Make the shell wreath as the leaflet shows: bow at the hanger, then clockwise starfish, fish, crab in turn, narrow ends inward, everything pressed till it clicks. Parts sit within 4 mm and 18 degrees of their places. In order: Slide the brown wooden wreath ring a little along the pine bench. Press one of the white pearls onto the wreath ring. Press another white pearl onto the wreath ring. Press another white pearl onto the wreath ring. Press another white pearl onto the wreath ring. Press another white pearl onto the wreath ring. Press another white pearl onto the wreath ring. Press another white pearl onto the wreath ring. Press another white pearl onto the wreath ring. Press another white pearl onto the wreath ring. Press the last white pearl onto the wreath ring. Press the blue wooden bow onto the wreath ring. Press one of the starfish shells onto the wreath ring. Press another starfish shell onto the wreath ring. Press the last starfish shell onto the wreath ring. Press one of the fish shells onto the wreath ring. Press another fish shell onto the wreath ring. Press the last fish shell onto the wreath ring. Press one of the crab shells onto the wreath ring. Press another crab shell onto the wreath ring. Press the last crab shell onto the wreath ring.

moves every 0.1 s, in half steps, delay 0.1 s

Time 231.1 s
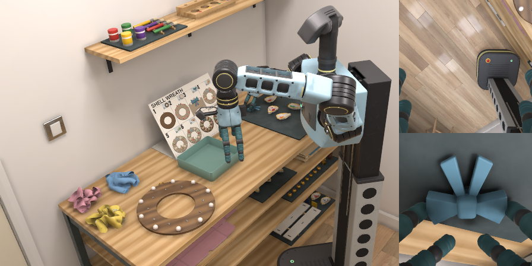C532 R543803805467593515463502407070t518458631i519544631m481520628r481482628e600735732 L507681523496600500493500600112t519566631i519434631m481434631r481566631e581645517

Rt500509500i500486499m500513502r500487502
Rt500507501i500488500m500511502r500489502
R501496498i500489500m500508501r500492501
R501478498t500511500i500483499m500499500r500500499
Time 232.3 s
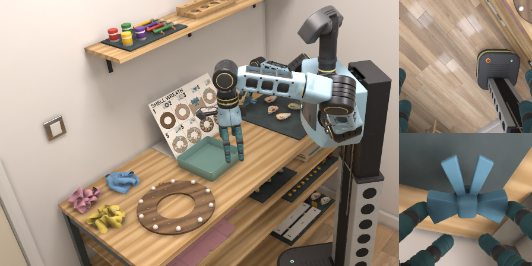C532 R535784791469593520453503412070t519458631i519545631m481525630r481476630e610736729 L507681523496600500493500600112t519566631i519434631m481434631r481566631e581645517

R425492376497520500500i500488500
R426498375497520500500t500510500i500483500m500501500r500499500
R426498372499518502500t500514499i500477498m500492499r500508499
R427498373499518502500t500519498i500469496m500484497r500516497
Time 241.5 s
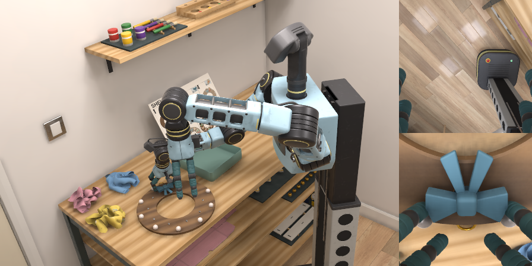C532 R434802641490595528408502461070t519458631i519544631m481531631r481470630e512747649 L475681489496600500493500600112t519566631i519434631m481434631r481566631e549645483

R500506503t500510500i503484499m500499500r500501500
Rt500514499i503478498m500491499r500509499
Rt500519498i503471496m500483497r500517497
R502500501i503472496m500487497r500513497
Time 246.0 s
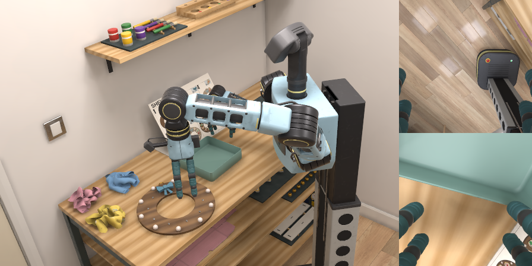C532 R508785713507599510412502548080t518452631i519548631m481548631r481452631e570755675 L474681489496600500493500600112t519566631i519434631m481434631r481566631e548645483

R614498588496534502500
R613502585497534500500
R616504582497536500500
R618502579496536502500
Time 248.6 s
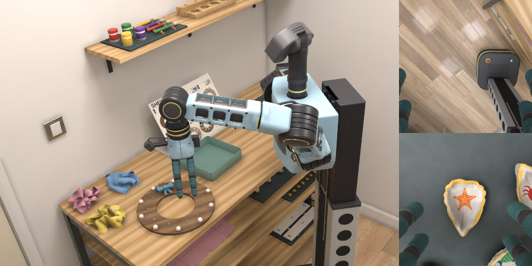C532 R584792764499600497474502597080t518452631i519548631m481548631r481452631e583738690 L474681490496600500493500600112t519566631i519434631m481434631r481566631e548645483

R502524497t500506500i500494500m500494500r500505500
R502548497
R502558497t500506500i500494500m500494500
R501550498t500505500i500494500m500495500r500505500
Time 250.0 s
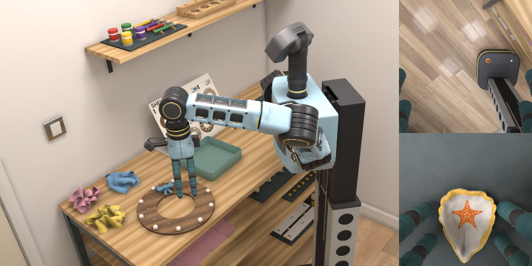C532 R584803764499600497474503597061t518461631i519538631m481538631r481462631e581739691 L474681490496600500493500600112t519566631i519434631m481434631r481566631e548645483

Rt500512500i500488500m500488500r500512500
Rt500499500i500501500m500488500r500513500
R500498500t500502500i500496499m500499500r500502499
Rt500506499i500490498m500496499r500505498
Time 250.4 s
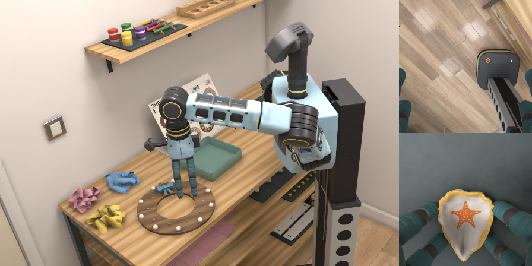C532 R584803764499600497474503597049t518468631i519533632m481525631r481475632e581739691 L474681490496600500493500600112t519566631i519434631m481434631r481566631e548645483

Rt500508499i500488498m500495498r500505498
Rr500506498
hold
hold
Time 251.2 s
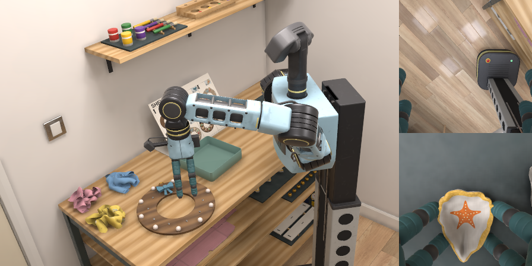C532 R584797764499600497474503597047t519469631i519532631m481525630r481476630e582739690 L474681490496600500493500600112t519566631i519434631m481434631r481566631e548645483

R452418461500494500500
R423428439500494500500
R402450421497492500500
R391470413497492500500
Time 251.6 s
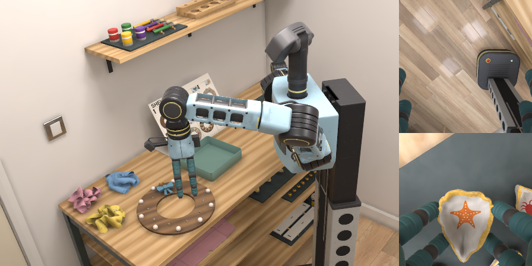C532 R573785756500600498471502596047t519469631i519532631m481525630r481476630e584744683 L475681490496600500493500600112t519566631i519434631m481434631r481566631e548645483

R389486409496492502500e496536453
R390494407498492503500e515520458
R394498402498492503500e535504466
R396500399498492503500e542492477
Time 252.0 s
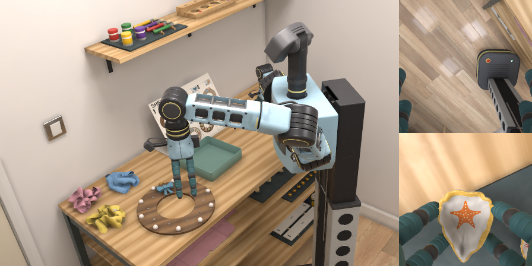C532 R554783740501600498466502594047t519469631i519532631m481525630r481476630e585749676 L474681489496600500493500600112t519566631i519434631m481434631r481566631e548645483

R396502396496492502500e540482491
R394504395496490502500e535474505
R393502397496490502500e527468521
R395502398498492503500e514466534
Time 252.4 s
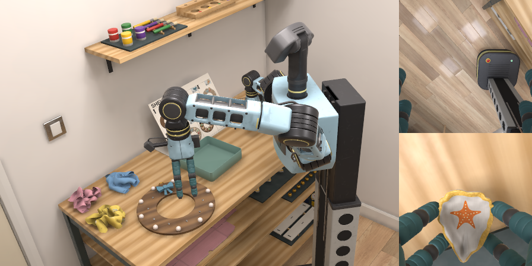C532 R539783725501600499462502593047t519469631i519532631m481525630r481476630e590747675 L474681489496600500493500600112t519566631i519434631m481434631r481566631e548645483

R396500396495492503500e501468544
R399500396495492503500e482476545
R401498396496492502500e469480549
R404500393498492503500e456486549
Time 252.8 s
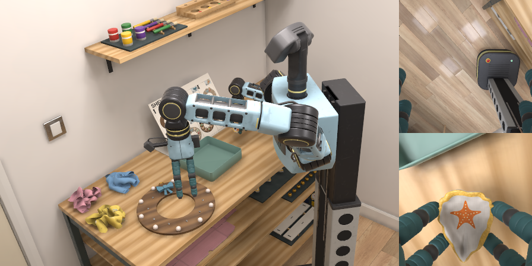C532 R521783708501600498458502591047t519469631i519532631m481525630r481476630e591741681 L474681489496600500493500600112t519566631i519434631m481434631r481566631e548645483

R404500393498492503500e442484556
R405502391498492503500e428484558
R406500390498492503500e413492548
R408500388497492500500e399498540
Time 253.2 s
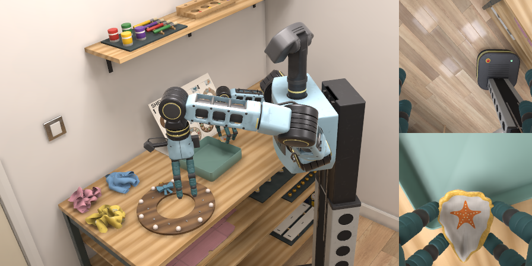C532 R503784688501600498453502588047t519469631i519532631m481525630r481476630e578738693 L474681489496600500493500600112t519566631i519434631m481434631r481566631e548645483

R409498386496490502500e388488541
R413496387499490502500e381488530
R416496387499492502500
R416496387499492502500
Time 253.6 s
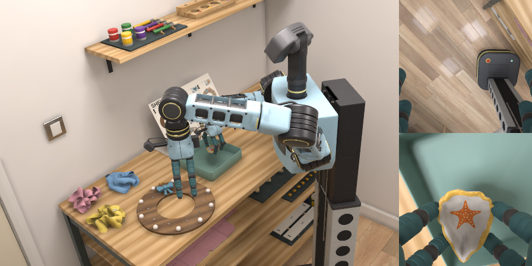C532 R490784671501600498449503586047t519469631i519532631m481525630r481476630e563737698 L474681489496600500493500600112t519566631i519434631m481434631r481566631e548645483

R416496384498492503500e377522468
R416496384498492503500e381526451
R415498381498492503500e382520439
R417500380498492503500e387518427
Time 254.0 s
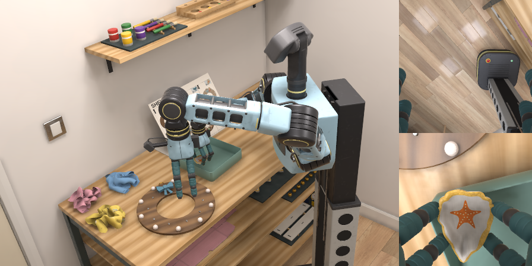C532 R474783649502600498445503583047t519469631i519532631m481525630r481476630e537742690 L474681489496600500493500600112t519566631i519434631m481434631r481566631e549645483

R418500378498492503500e392514417
R422498379498492503500
R427498383499492502500
R432500390499492502500
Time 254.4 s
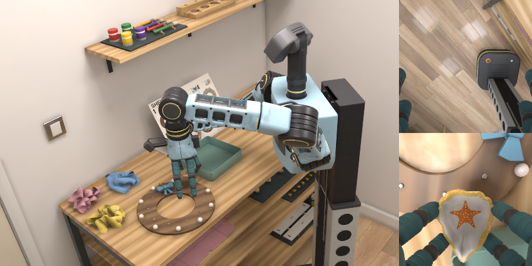C532 R462784631502600497441503581047t519469631i519532631m481525630r481476630e524744680 L474681489496600500493500600112t519566631i519434631m481434631r481566631e549645483

R444506404500492503500
R457512425
R476512453499496504500
hold
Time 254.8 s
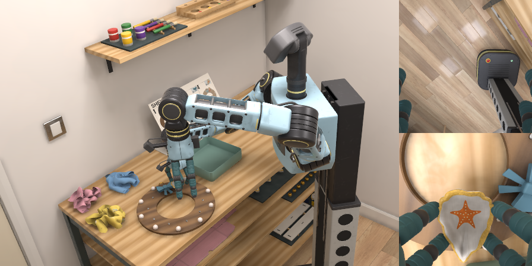C532 R453785616502600498438503578047t519469631i519532631m481525630r481476630e512743664 L474681489496600500493500600112t519566631i519434631m481434631r481566631e549645483

R497502495499498502500
hold
hold
R502498501499500502500
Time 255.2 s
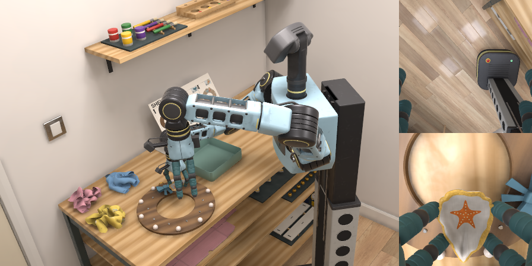C532 R452786614501600497437503578047t519469631i519532631m481525630r481476630e511743662 L474681489496600500493500600112t519566631i519434631m481434631r481566631e549645483

hold
hold
hold
hold
hold
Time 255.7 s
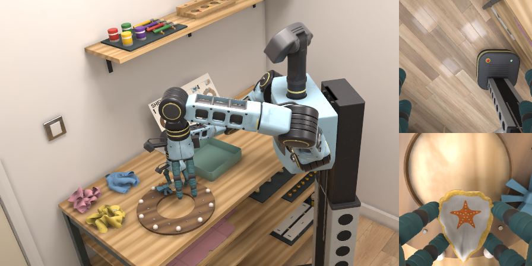C532 R452786614500600497437503578047t519469631i519532631m481525630r481476630e511743662 L474681489496600500493500600112t519566631i519434631m481434631r481566631e549645483

R503500502
R502500504
hold
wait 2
B501501500
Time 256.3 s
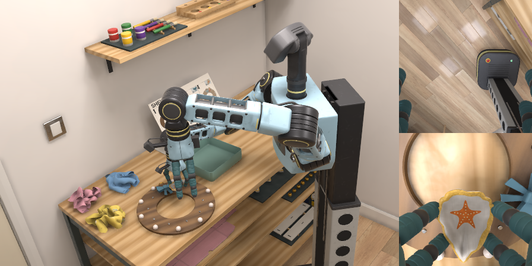C532 R452786614500600497437503578047t519469631i519532631m481525630r481476630e512743663 L474681489496600500493500600112t519566631i519434631m481434631r481566631e549645483

B507506500
B518515500
B527522500
R495502491501500498500 B528523500
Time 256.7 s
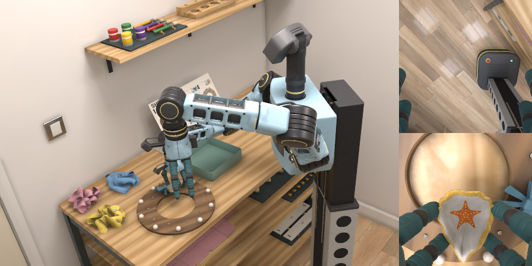C532 R447786610500600496437503578047t519469631i519532631m481525630r481476630e506743657 L470680485495600499493500600112t519566631i519434631m481434631r481566631e542645477

B520517500
hold
hold
hold
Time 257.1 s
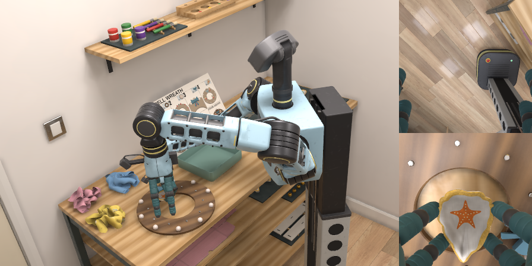C532 R441786603501600497437503578047t519469631i519532631m481525630r481476630e501744652 L463682477496600500493499600112t519566631i519434631m481434631r481566631e539645472

hold
hold
hold
hold
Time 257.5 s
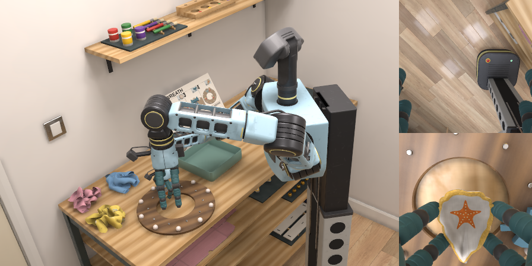C532 R441786604501600497437503578047t519469631i519532631m481525630r481476630e501743652 L463682479496600500493500600112t519566631i519434631m481434631r481566631e538645473

hold
hold
hold
hold
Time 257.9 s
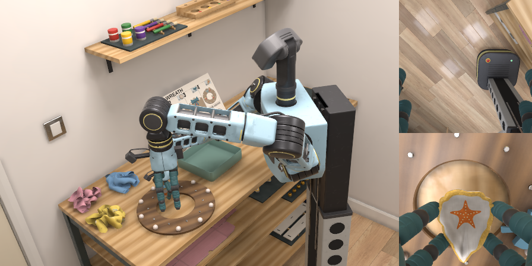C532 R442786604501600497437503578047t519469631i519532631m481525630r481476630e501743652 L464681479496600500493500600112t519566631i519434631m481434631r481566631e538645472

hold
R488498486
R476496473500498500500
R458496454500496500500
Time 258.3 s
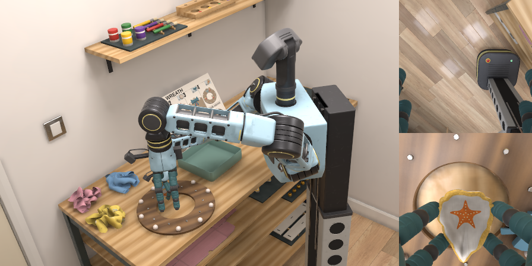C532 R440786602501600497437503578047t519469631i519532631m481525630r481476630e499743650 L464681479496600500493500600112t519566631i519434631m481434631r481566631e538645473

R445498441
R441512433499496502500
R444526435500494503500
R459544452
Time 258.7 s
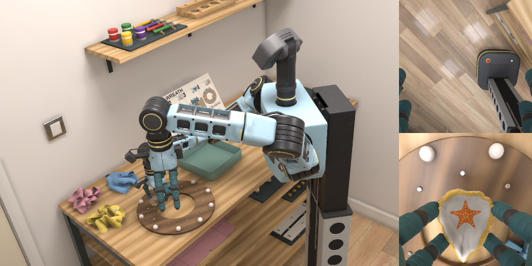C532 R431787593502600497436504576047t519469631i519532631m481525630r481476630e494739640 L464681479496600500493500600112t519566631i519434631m481434631r481566631e538645473

R475550470500496503500
R490542487
R495526496
hold
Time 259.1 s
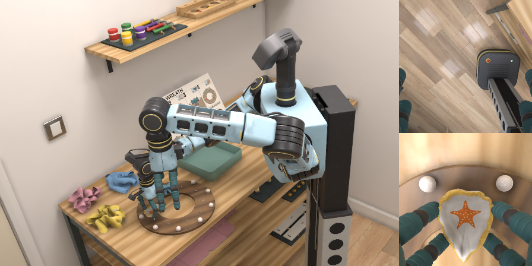C532 R427795587502600498434503575047t519469631i519532631m481525630r481476630e491735630 L464681478496600500493500600112t519566631i519434631m481434631r481566631e538645473

hold
R503500502499500502500
hold
hold
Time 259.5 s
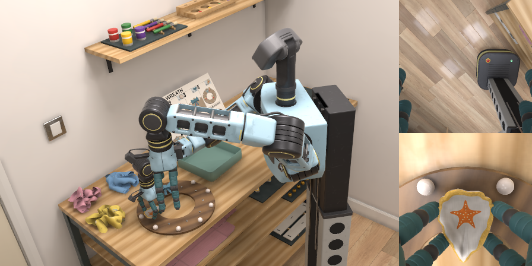C532 R426796587501600497434503575047t519469631i519532631m481525630r481476630e491736630 L464681478496600500493500600112t519566631i519434631m481434631r481566631e538645473

hold
R502500501t500511497i500483496m500490498r500509498
R502504501t500517495i500475493m500483495r500517495
R503508500i500474492m500482494r500517495
R503512500
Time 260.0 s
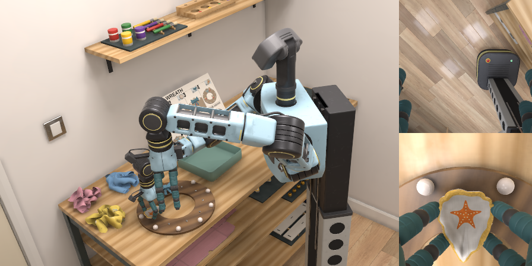C532 R426796587501600497434503575046t519470631i519532631m481524630r481477630e491736630 L464681479496600500493500600112t519566631i519434631m481434631r481566631e538645473

R502514501
R502514501
R503512502
R504512501
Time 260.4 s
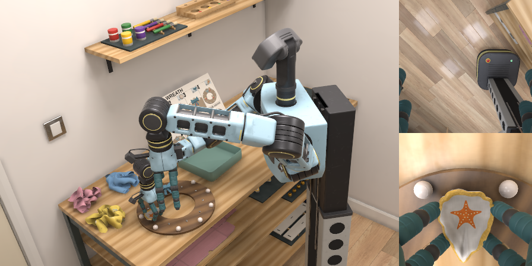C532 R426799587501600497434503575045t519470631i519531631m481524630r481477630e491736629 L464681479496600500493500600112t519566631i519434631m481434631r481566631e538645473

R503512502
R503512502
R502510504
R503508502
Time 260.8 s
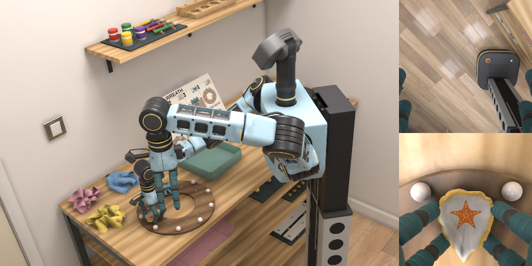C532 R426801587501600497434503575045t519470631i519531631m481524630r481477630e491736628 L464681479496600500493500600112t519566631i519434631m481434631r481566631e538645473

R502506501
R502508501
R500510503
hold
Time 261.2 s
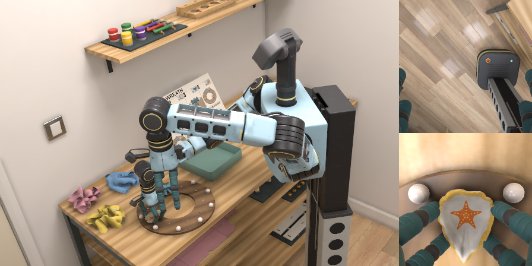C532 R426802587501600497434503575045t519471630i519532631m481524630r481477630e491736628 L464681479496600500493500600112t519566631i519434631m481434631r481566631e538645473

R503498502
hold
hold
hold
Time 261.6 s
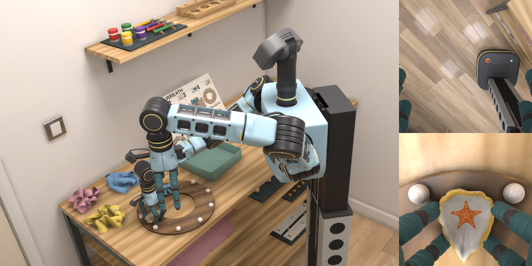C532 R426802587501600497434503575045t519471630i519532631m481524630r481477630e491736628 L464681478496600500493500600112t519566631i519434631m481434631r481566631e538645473

hold
hold
Rt500509498i500485497m500490497r500508498
R503498502t500501500i500499500m500499500r500501500
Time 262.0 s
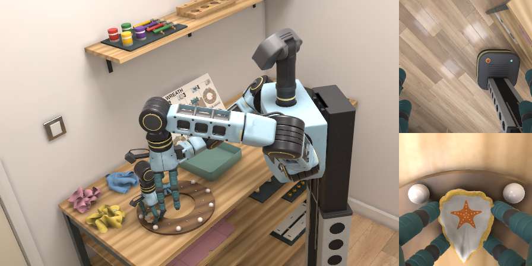C532 R426802587501600497434503575047t519470630i519533631m481525630r481477630e491736628 L464681479496600500493500600112t519566631i519434631m481434631r481566631e538645473

R503496502t500498500i500502500m500502500r500498500
R503490502t500496500i500504500m500504500r500496500
R503472502t500494500i500505500m500509500r500489500
R503448505500498500500t500494500i500505500m500511500r500489500
R511428519500492500500t500498500i500501500m500508500
R521418537500484500500i500499500
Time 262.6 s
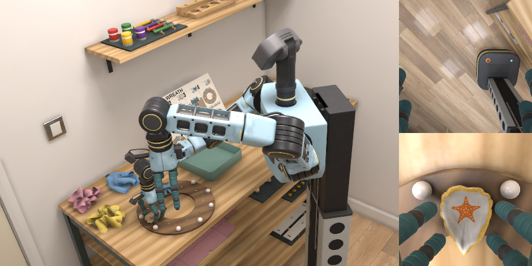C532 R426798587500600497434503575057t519464630i519537631m481532631r481469630e491736630 L464681478496600500493500600112t519566631i519434631m481434631r481566631e538645473

R540430568500476500500t500501501i500498500r500498501
R556450596500470497500
R566474616500466497500
R571490623500464497500
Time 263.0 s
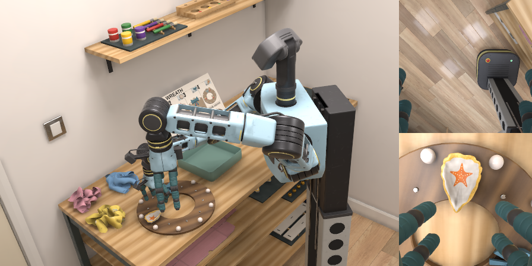C532 R433785599500600497424502564056t519464631i519536631m481536631r481464631e497740648 L464681478496600500493500600112t519566631i519434631m481434631r481566631e538645473

R571498623501464498500e560504617
R571500623502466497500
R569498622502466497500
R570498620501466496500
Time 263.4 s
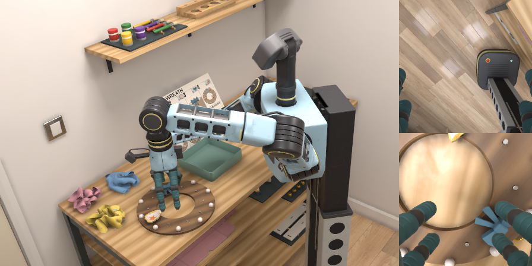C532 R445785620500600497412501547056t519464631i519536631m481536631r481464631e508741668 L464681479496600500493500600112t519566631i519434631m481434631r481566631e538645473

R569498619500464497500
R567500618500464497500
R567502618500464497500
R569502619501466498500
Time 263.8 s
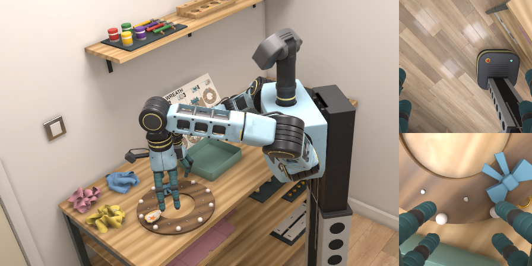C532 R457785640501600498404502528056t519464631i519536631m481536631r481464631e522733685 L464681479496600500493500600112t519566631i519434631m481434631r481566631e538645473

R570500620501466498500
R572496621501466498500
R570496620501464498500
R567498612500464497500e505264535
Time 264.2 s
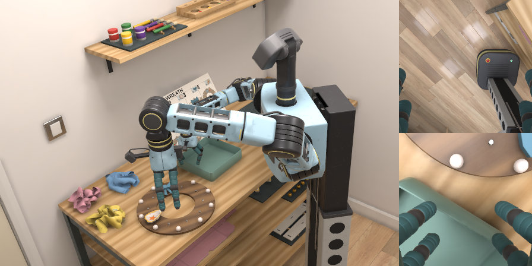C532 R467785658502600498401502511056t519464631i519536631m481536631r481464631e532720696 L464681479496600500493500600112t519566631i519434631m481434631r481566631e538645473

R565498608500464497500e483266502
R564496612500466500500
R566494622500468500500
R569494625502468501500
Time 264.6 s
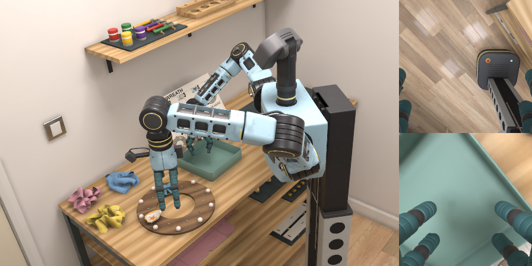C532 R479785680503600499401503487056t519464631i519536631m481536631r481464631e533678698 L464681479496600500493500600112t519566631i519434631m481434631r481566631e538645473

R574496623500466500500
R574498623500466500500
R572500619501466498500
R569500616501466498500
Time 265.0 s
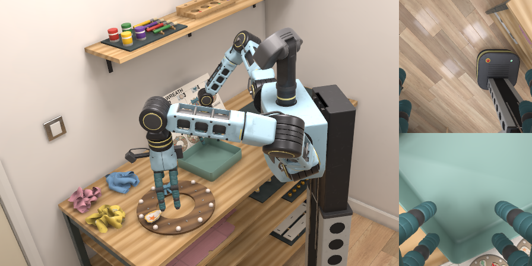C532 R491785702502600499405502468056t519464631i519536631m481536631r481464631e539671696 L464681479496600500493500600112t519566631i519434631m481434631r481566631e538645473

R569500616501464498500
R569502616501464498500
R569502616503464500500
R567500615503464500500
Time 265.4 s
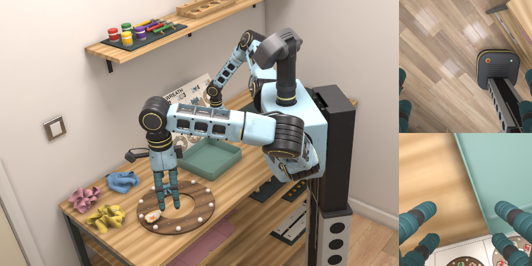C532 R502785723503600499414502450056t519464631i519536631m481536631r481464631e545673698 L464681479496600500493500600112t519566631i519434631m481434631r481566631e538645473

R565498614503464500500
R567498612501466498500
R565500611501466498500
R565502608502466501500
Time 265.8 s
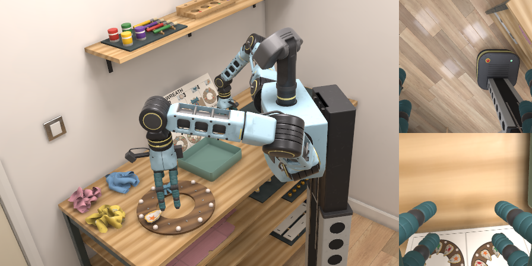C532 R513785743503600500426502433056t519464631i519536631m481536631r481464631e548680700 L464681479496600500493500600112t519566631i519434631m481434631r481566631e538645473

R556510593502468501500
R545516572503474500500
R528514542
R513506518503492500500
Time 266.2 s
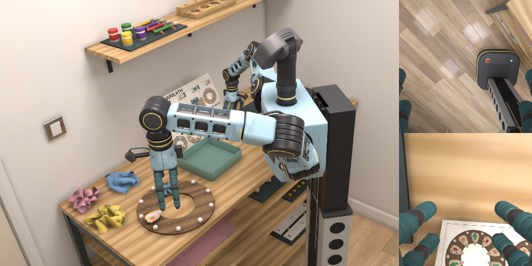C532 R522787759502600500438501421056t519464631i519536631m481536631r481464631e546689701 L464681479496600500493500600112t519566631i519434631m481434631r481566631e538645473

hold
hold
R502498497501500498500
hold
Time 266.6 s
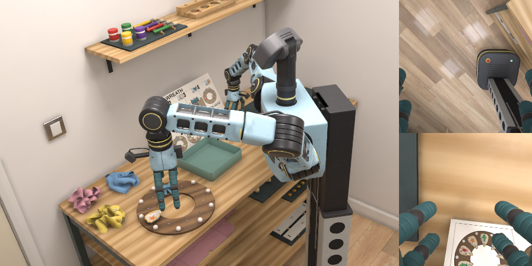C532 R523788760502600501440502420056t519464631i519536631m481536631r481464631e546689701 L464681479496600500493500600112t519566631i519434631m481434631r481566631e538645473

R501500498
hold
B498499500
B494495500
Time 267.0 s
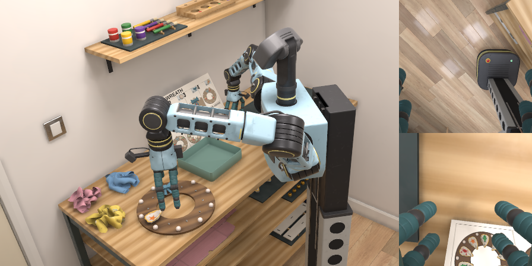C532 R523788760503600501440503420056t519464631i519536631m481536631r481464631e546689701 L464681479496600500493500600112t519566631i519434631m481434631r481566631e538645473

B487489500
B480482500
B473477500
B467472500
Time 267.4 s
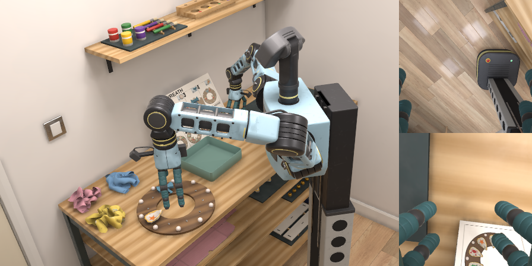C532 R528787765503600502440503420056t519464631i519536631m481536631r481464631e553689708 L469682484496600500493499600112t519566631i519434631m481434631r481566631e546645480

B461467500
B456462500
B452459500
B449457500
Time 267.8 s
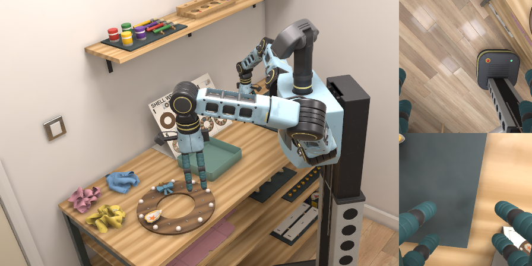C532 R541788779503600501440503420056t519464631i519536631m481536631r481464631e565689720 L483681498496600500493500600112t519566631i519434631m481434631r481566631e557645492

B447455500
B445453500
B445453500
B445453500
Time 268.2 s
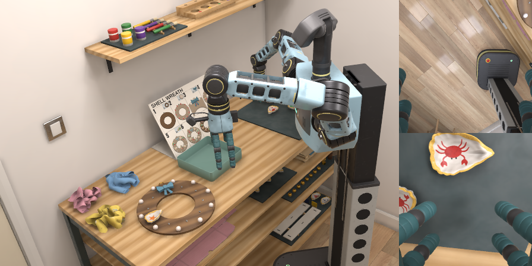C532 R565788803503600501440503420056t519464631i519536631m481536631r481464631e591689746 L506681522496600500493500600112t519566631i519434631m481434631r481566631e583645518

R501498498 B447454500
B449456500
B452459500
B456463500
